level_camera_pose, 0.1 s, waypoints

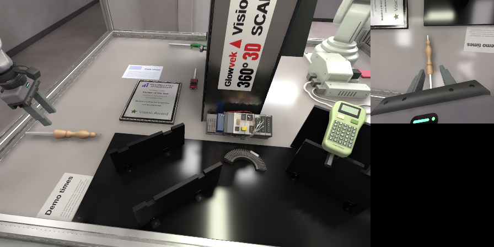R -458 453 492, 12 99 12, 16 10 -98, 46. Camera 593, 0 70 71, 100 -1 0
R385613373512599512516510402046

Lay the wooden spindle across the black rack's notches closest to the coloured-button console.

R383623378515598513498514401046
